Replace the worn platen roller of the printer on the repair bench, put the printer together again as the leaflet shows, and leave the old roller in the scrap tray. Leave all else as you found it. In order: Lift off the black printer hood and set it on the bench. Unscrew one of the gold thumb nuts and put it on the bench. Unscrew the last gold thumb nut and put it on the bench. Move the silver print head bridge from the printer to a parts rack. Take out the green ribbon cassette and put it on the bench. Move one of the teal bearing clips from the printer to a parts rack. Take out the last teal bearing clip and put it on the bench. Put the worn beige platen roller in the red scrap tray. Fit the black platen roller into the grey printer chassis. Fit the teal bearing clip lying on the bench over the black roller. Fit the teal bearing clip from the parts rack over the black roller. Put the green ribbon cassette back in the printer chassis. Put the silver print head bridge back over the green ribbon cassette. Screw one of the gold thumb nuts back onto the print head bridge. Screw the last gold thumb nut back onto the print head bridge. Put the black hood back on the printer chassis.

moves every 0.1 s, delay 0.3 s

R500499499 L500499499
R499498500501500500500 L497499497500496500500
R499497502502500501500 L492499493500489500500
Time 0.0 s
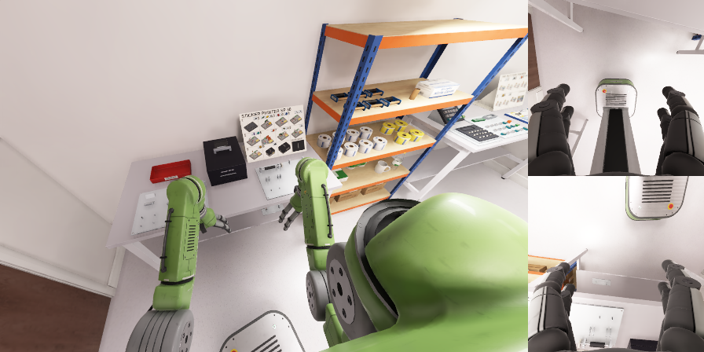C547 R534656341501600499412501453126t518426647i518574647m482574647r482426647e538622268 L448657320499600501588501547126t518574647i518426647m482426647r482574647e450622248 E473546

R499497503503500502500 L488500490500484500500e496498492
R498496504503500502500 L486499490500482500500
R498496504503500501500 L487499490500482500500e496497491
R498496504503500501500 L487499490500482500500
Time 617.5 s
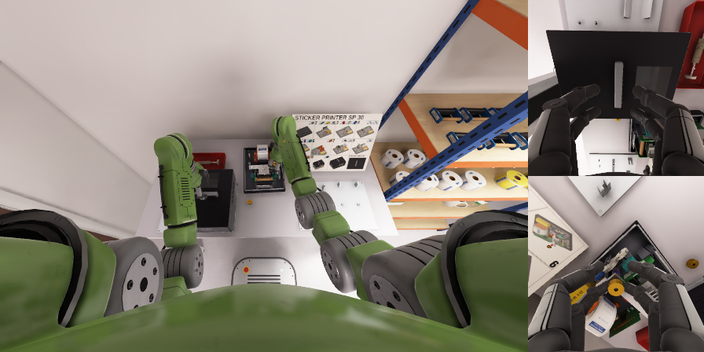C561 R516679364501600500437500422032t518476647i518524647m482517648r482482648e537626290 L436661324499600500499500600046t518531647i518469647m482469646r482531647e449621251 E500560

R499499499501520500500
R499499499500520500500
R499499499500520500500
R498499499500520500500
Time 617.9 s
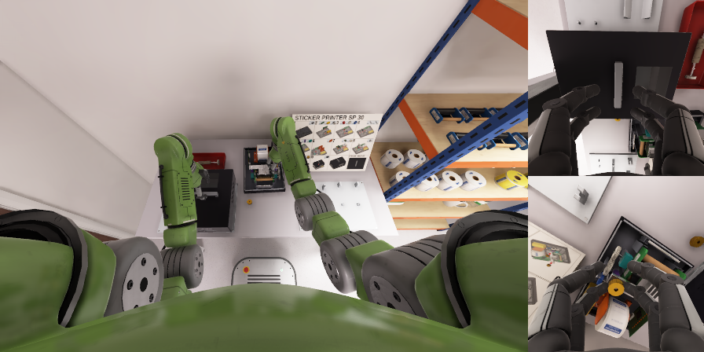C561 R515679363501600500417501444032t518476647i518524647m482517648r482482648e536627289 L436661324499600500499500600046t518531647i518469647m482469646r482531647e449621251 E500560

R498499499500520500500
R498499500500520500500
R499499500500515500500
hold
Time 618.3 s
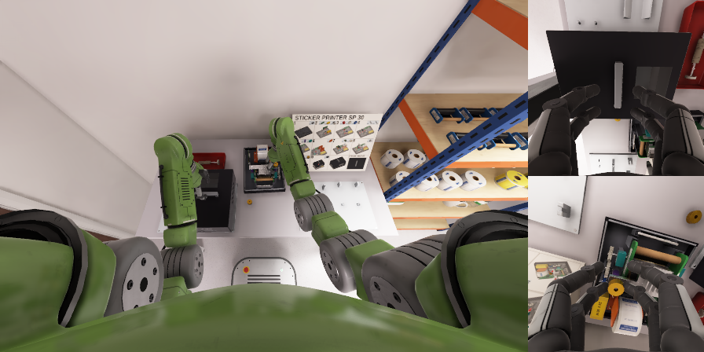C561 R514679362501600499405500469032t518476647i518524647m482517648r482482649e536627289 L436661324499600500499500600046t518531647i518469647m482469646r482531647e449621251 E500560

R501499500501502500500
hold
hold
hold
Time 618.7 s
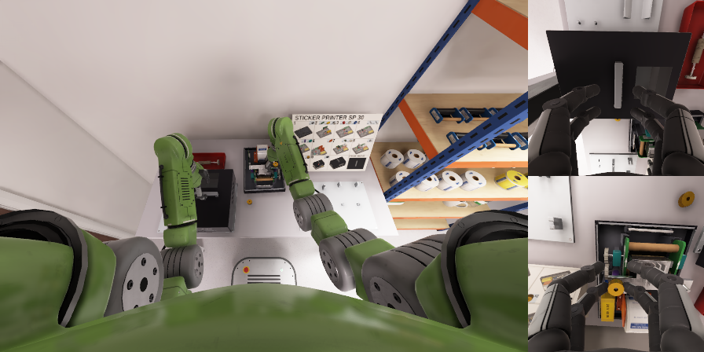C561 R513679362501600499401500486032t518476647i518524647m482517648r482482649e536627289 L436661324499600500499500600046t518531647i518469647m482469646r482531647e449621251 E500560

Rm500498500r500504499
R501498500m500499500r500501500
R501498500500500499500t500499500i500501500m500501500r500499500
R501498500t500498500i500502500m500501499r500498500
R501498500500495500500t500497500i500503500m500501499r500497500
R503498500500488500500t500499500i500501500
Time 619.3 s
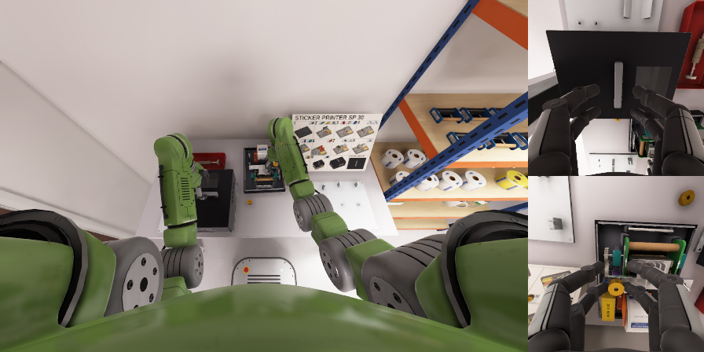C561 R513679362501600499401500486032t518476647i518524647m482519648r482481649e536628288 L436661324499600500499500600046t518531647i518469647m482469646r482531647e449621251 E500560

R504499499500482500500t500502500i500498500
R504500499500480500500
R503500499500480500500
R503500500500480500500
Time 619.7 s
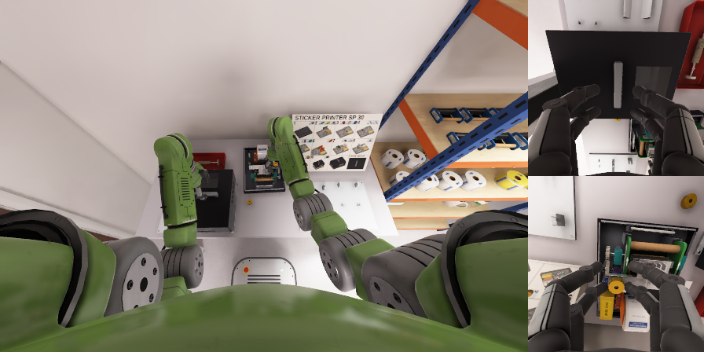C561 R513678362501600499402501479036t518474647i518526647m482520648r482479649e536627289 L436661324499600500499500600046t518531647i518469647m482469646r482531647e449621250 E500560

R503500500500480500500
R503499500500481500500
R503499501500481500500
R503499501500480500500m500503500r500498499
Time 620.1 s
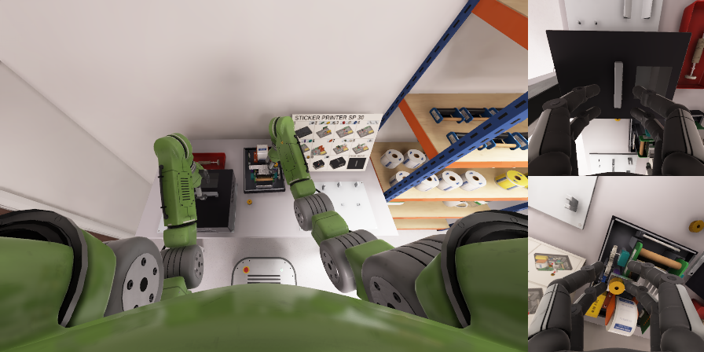C561 R515679363501600500412501452032t518476647i518524647m482521648r482478649e536627289 L436661324499600500499500600046t518531647i518469647m482469646r482531647e449621250 E500560

R503499501500480500500m500504499r500496498
R503499501500481500500
R502499501500481500500r500498499
R502499502500480500500r500500499
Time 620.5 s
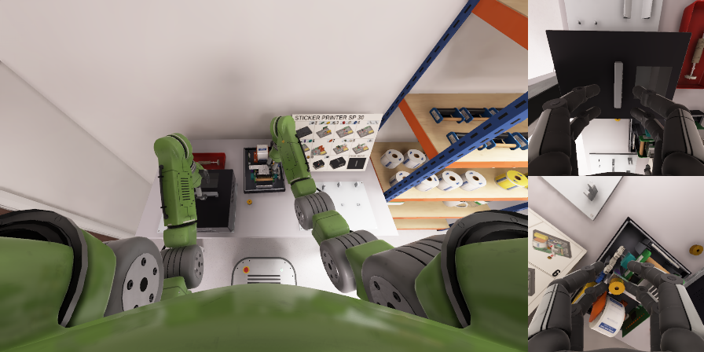C561 R515679363501600500429501430031t518476647i518524647m482521647r482478649e536626289 L436661324499600500499500600046t518531647i518469647m482469646r482531647e449621250 E500560

R502499502500480500500r500501500
R502499502500480500500r500501500
R502500501500481500500m500499500
R501499501500481500500
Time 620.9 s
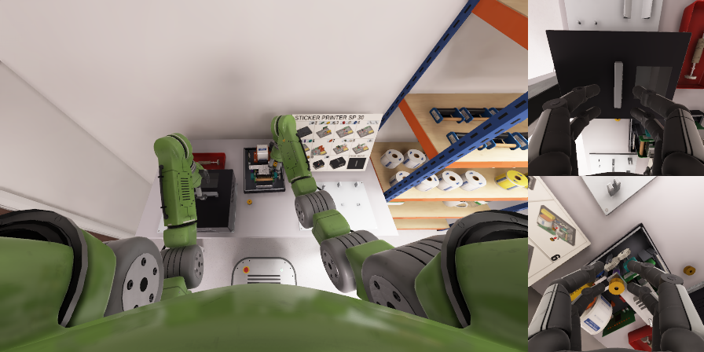C561 R516678364502600500451501413031t518476647i518524647m482524647r482475647e536625290 L436661324499600500499500600046t518531647i518469647m482469646r482531647e449621250 E500560

R501499501500480500500
R501499502501480500500
R501499502501481500500
R500499502500481500500
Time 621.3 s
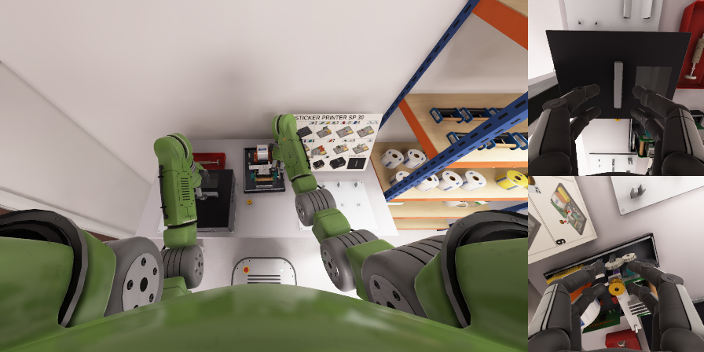C561 R517679365502600500477500403031t518476647i518524647m482524646r482476647e537624291 L436661324499600500499500600046t518531647i518469647m482469646r482531647e449621250 E500560

R500499503500480500500
R500499503500480500500
R500500502500481500500
R500500501500481501500
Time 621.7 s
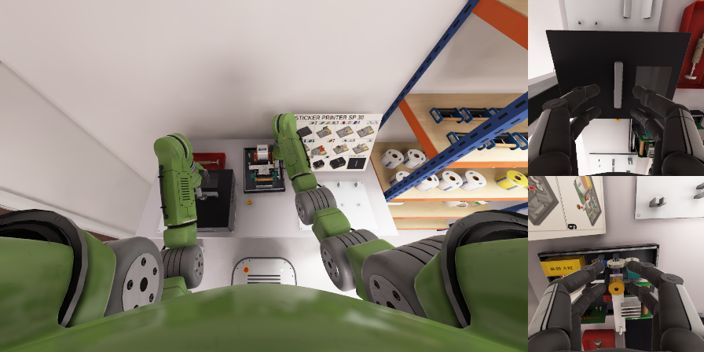C561 R517678366502600501506501400031t518476647i518524647m482524646r482476647e536622292 L436661324499600500499500600046t518531647i518469647m482469646r482531647e449621250 E500560

R499500501500480501500
R500499501500480500500
R499498501501480500500
R499499501501481500500
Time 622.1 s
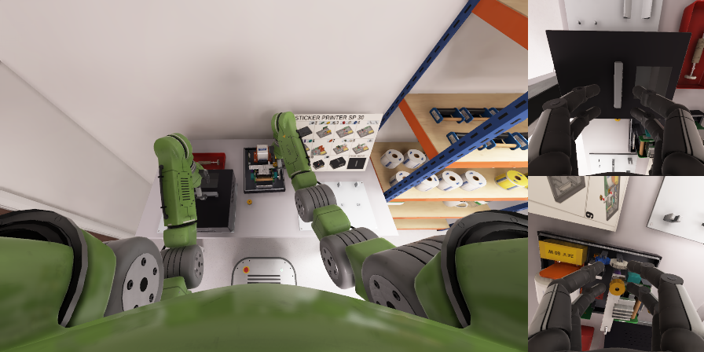C561 R517679368501600501533500406031t518476647i518524647m482524646r482476647e536621293 L436661324499600500499500600046t518531647i518469647m482469646r482531647e449621250 E500560

R498499501500481500500
R498499502500480500500
R498499502500480500500
R499500501500481500500
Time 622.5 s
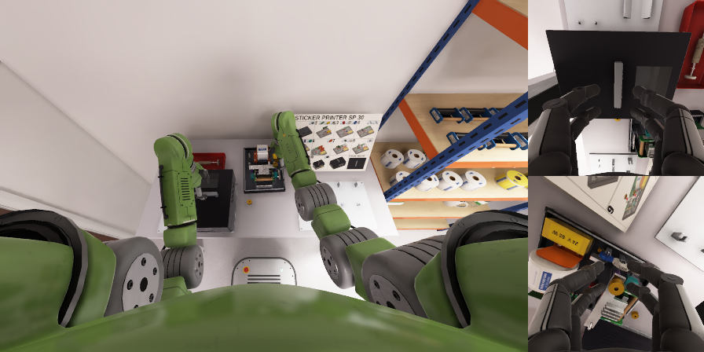C561 R516679369501600501559501419031t518476647i518524647m482524646r482476647e536620294 L436661324499600500499500600046t518531647i518469647m482469646r482531647e449621250 E500560

R498499501500481500500
R498499500500480500500
R498498501500480500500
R498499501500481500500
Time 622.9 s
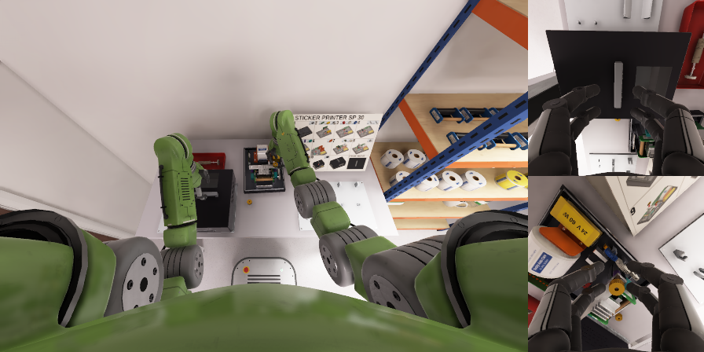C561 R515679370500600501579500438031t518476647i518524647m482524646r482476647e535618295 L436661324499600500499500600046t518531647i518469647m482469646r482531647e449621250 E500560

R498499501500481500500
R498500500500480501500
R498500499500480501500
R498500499500481500500
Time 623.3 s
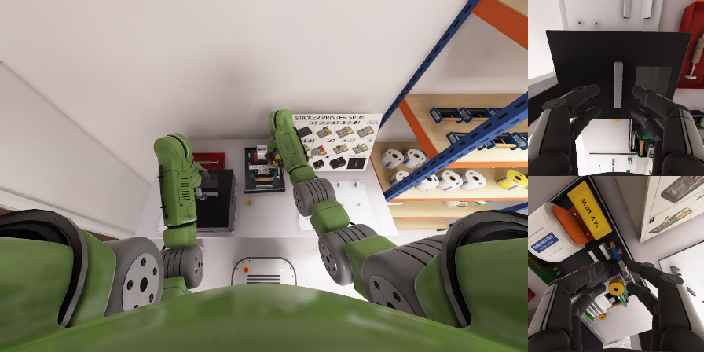C561 R514678370500600501593500463031t518476647i518524647m482524646r482476647e535617296 L436661324499600500499500600046t518531647i518469647m482469646r482531647e449621250 E500560

R497499499501481500500
R497499499501480500500
R498499498500480500500
R498499499500480500500
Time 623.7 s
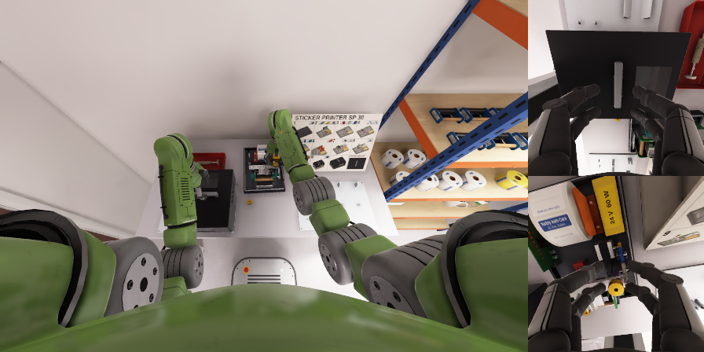C561 R513679371500600500600500490031t518476647i518524647m482524646r482476647e534616297 L436661324499600500499500600046t518531647i518469647m482469646r482531647e449621250 E500560

R498499498500481500500
R498499498500481500500
R498499497500481500500
R497499497500480500500
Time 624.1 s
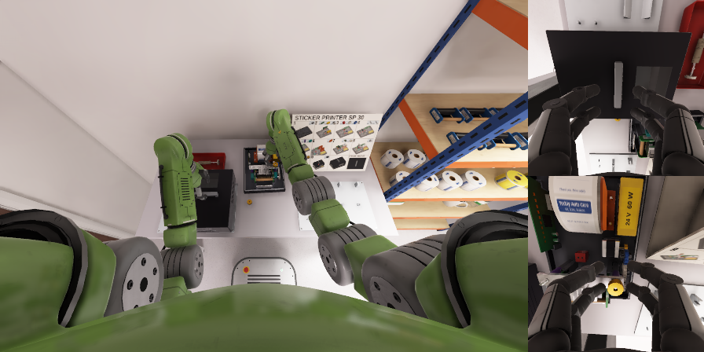C561 R512679371499600501598500519031t518476647i518524647m482524646r482476647e534615297 L436661324499600500499500600046t518531647i518469647m482469646r482531647e449621250 E500560

R497499497500480500500
R497499497500480500500
R498499497500481500500
R499500497500481500500
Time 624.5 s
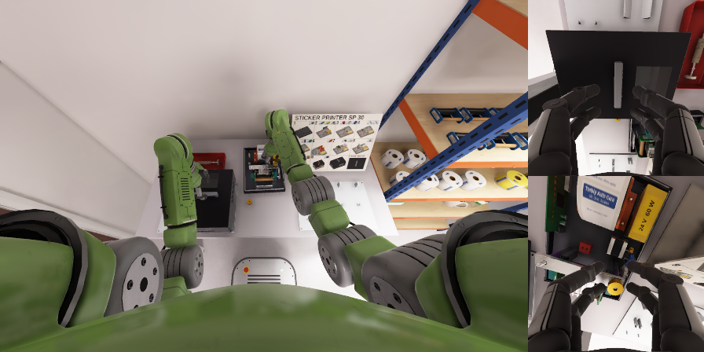C561 R511679370499600500589500545031t518476647i518524647m482524646r482476647e533615296 L436661324499600500499500600046t518531647i518469647m482469646r482531647e449621250 E500560

R499499498500485501500
R500499499500492501500
hold
hold
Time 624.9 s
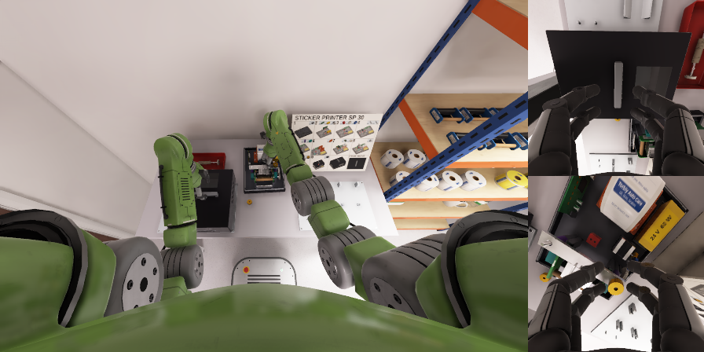C561 R510679369500600500573500568031t518476647i518524647m482524646r482476647e533614296 L436661324499600500499500600046t518531647i518469647m482469646r482531647e449621250 E500560

hold
R500500498
hold
R500500498
hold
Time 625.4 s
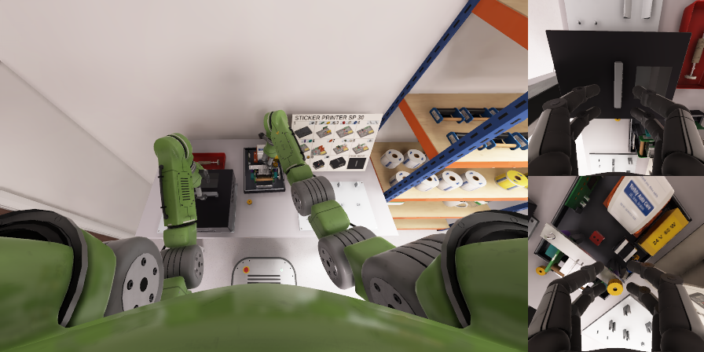C561 R510679369499600500568501573031t518476647i518524647m482524646r482476647e533614296 L436661324499600500499500600046t518531647i518469647m482469646r482531647e449621250 E500560

hold
Rm500493501r500507501
hold
Rm500492500r500508500
Rm500492499r500508499
Rm500489498r500511498
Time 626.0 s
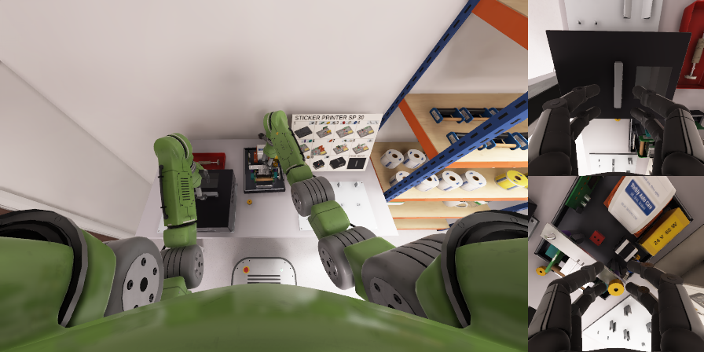C561 R509679369499600500568501573031t518476647i518524647m482521647r482479647e533614295 L436661324499600500499500600046t518531647i518469647m482469646r482531647e449621250 E500560

Rm500489497
Rm500487495
Rm500486495
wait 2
R501500499500504500500
R502500500500511500500
R502500500500517500500
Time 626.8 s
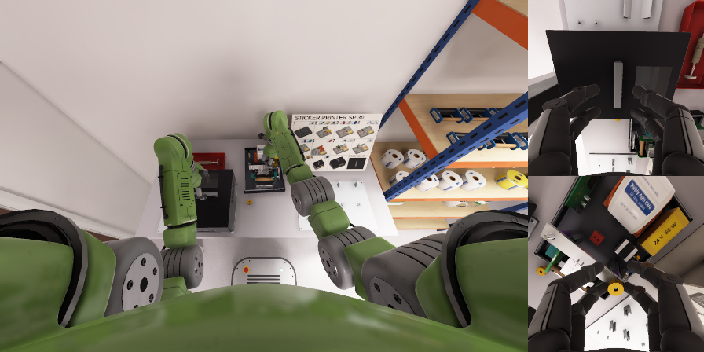C561 R509679369499600500568501573031t518476647i518524647m482517648r482481649e533614295 L436661324499600500499500600046t518531647i518469647m482469646r482531647e449621250 E500560

R503500500500520500500
R503500500500520500500
R503500500500520500500
R503500500500520500500
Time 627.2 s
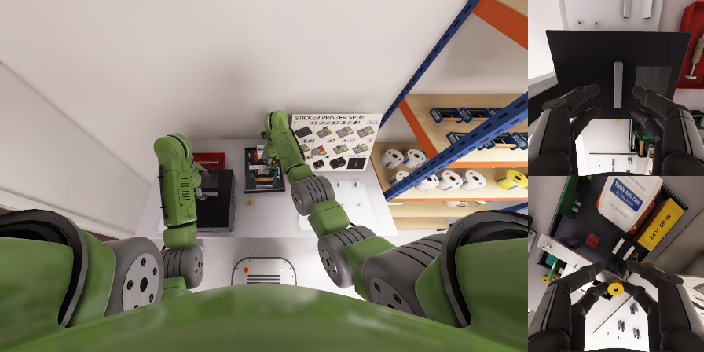C561 R510679370499600500579501561031t518476647i518524647m482517648r482481649e533614296 L436661324499600500499500600046t518531647i518469647m482469646r482531647e449621250 E500560

R504500500501520500500
R504500499501520500500
R503500499500520500500
R503500499500519500500
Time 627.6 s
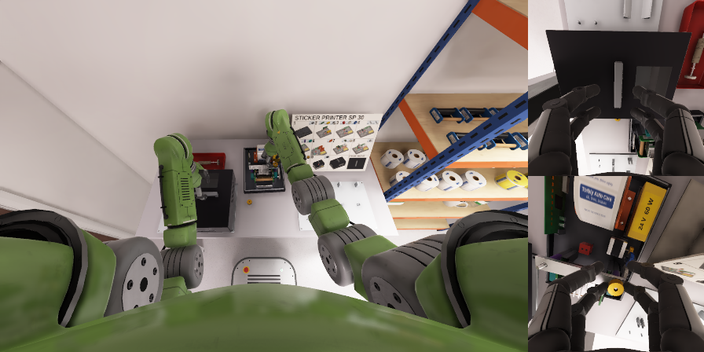C561 R511679370499600500593501536031t518476647i518524647m482517648r482481649e533615297 L436661324499600500499500600046t518531647i518469647m482469646r482531647e449621250 E500560

R503500499500519500500
R503499498500520500500
R503499499500520500500
R503499499500520500500
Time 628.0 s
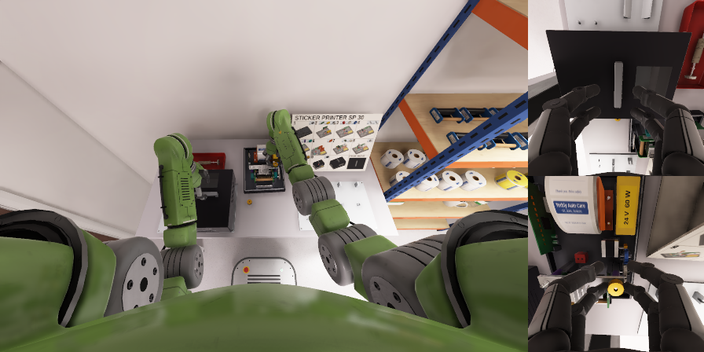C561 R512679370499600501600501508031t518476647i518524647m482517648r482481649e534616296 L436661324499600500499500600046t518531647i518469647m482469646r482531647e449621250 E500560

R503499498501520499500
R503499498501520499500
R503499498500519500500
R503499498500520500500
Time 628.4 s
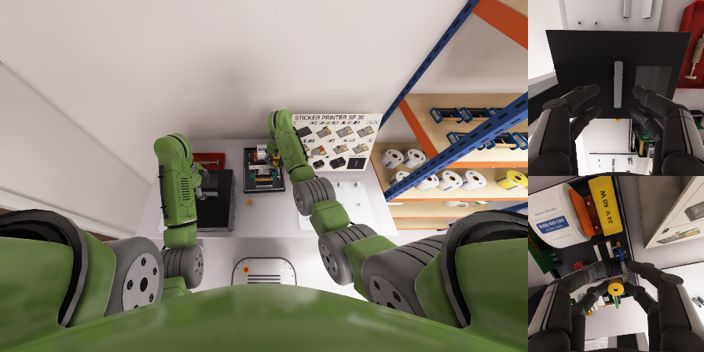C561 R513679370499600501598501480031t518476647i518524647m482517648r482481649e534617296 L436661324499600500499500600046t518531647i518469647m482469646r482531647e449621250 E500560

R503499497500520500500
R502499497500520500500
R502499497500520500500
R502499497500519500500
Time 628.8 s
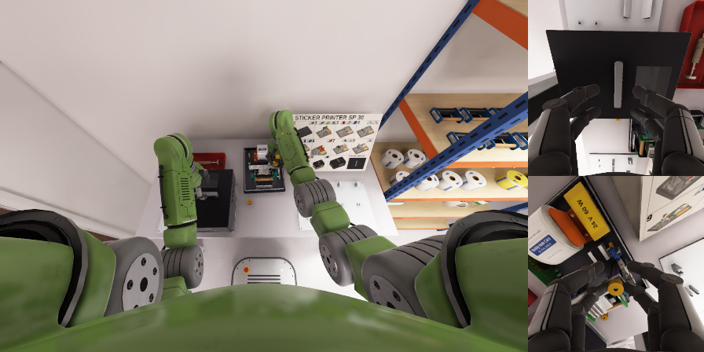C561 R515679370500600501588500453031t518476647i518524647m482517648r482481649e535618296 L436661324499600500499500600046t518531647i518469647m482469646r482531647e449621250 E500560

R502499497500519500500
R502499497500520500500
R502499496500520500500
R502499496500520500500
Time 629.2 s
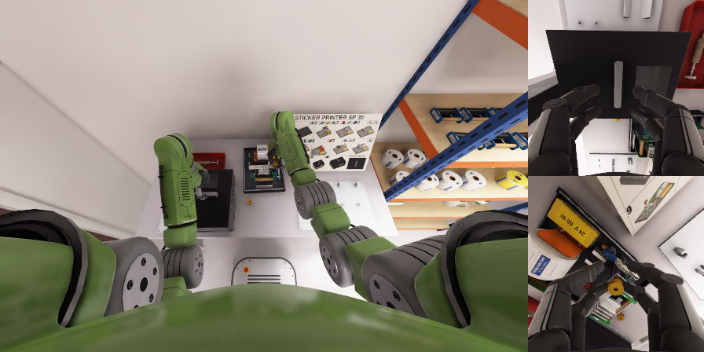C561 R515679369500600501572501431031t518476647i518524647m482517648r482481649e535619295 L436661324499600500499500600046t518531647i518469647m482469646r482531647e449621250 E500560

R502500497500519500500
R502500497500519500500
R502499496500520500500
R501499496500520500500
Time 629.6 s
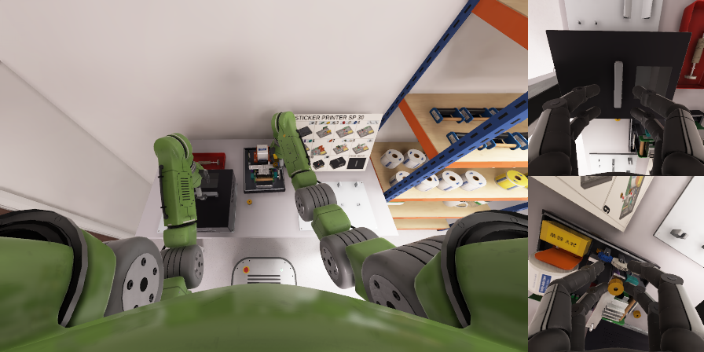C561 R516679368500600501549501413031t518476647i518524647m482517648r482481649e536621294 L436661324499600500499500600046t518531647i518469647m482469646r482531647e449621250 E500560

R501499497500520500500
R501499497500520499500
R501499496500520499500
R500500496500519500500
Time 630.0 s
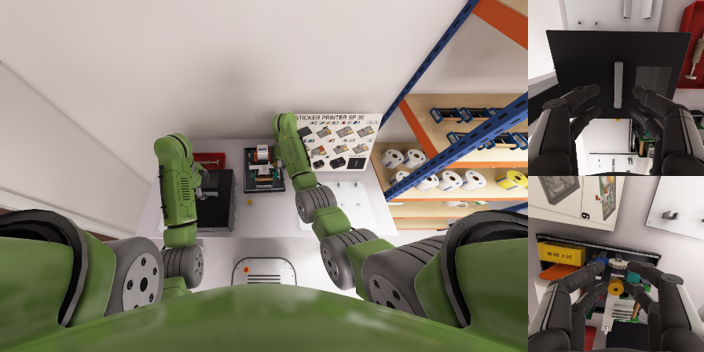C561 R517679367501600501523501403031t518476647i518524647m482517648r482481649e537622293 L436661324499600500499500600046t518531647i518469647m482469646r482531647e449621250 E500560

R500500496500519500500
R501500496500520500500
R500500496500520500500
R500499496500520500500
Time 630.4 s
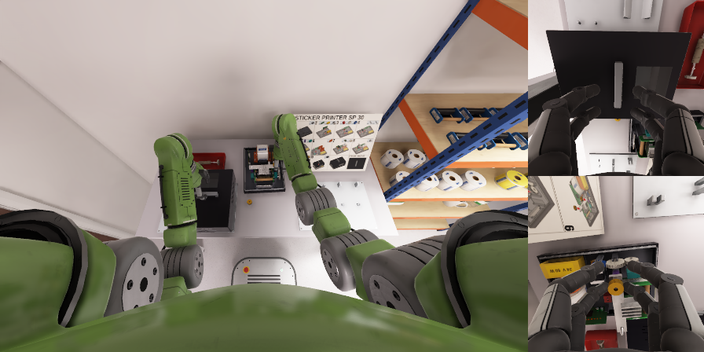C561 R517679366501600501496501400031t518476647i518524647m482517648r482481649e537623292 L436661324499600500499500600046t518531647i518469647m482469646r482531647e449621251 E500560

R500499496500519500500
R499500496500520500500
R499500496500520500500
R499500497500520500500
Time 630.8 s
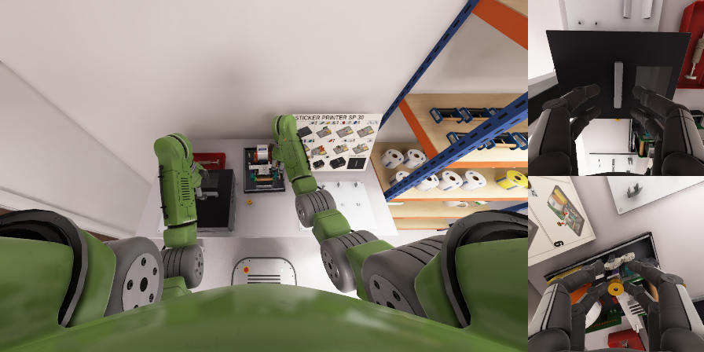C561 R517679365501600500468501405031t518476647i518524647m482517648r482481649e537624290 L436661324499600500499500600046t518531647i518469647m482469646r482531647e449621251 E500560

R499500497500519500500
R499499497500519500500
R499499498500520500500
R499500498500520500500
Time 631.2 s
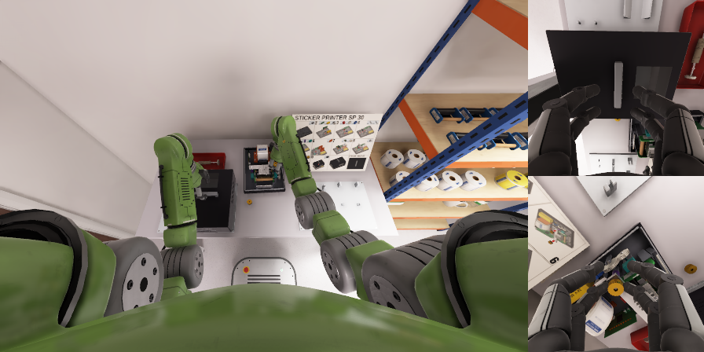C561 R516679364502600500442501418031t518476647i518524647m482517648r482482649e537626289 L436661324499600500499500600046t518531647i518469647m482469646r482531647e449621251 E500560

R499499498500520500500
R499499498500520500500
R499500498500520500500
R498500498500520500500
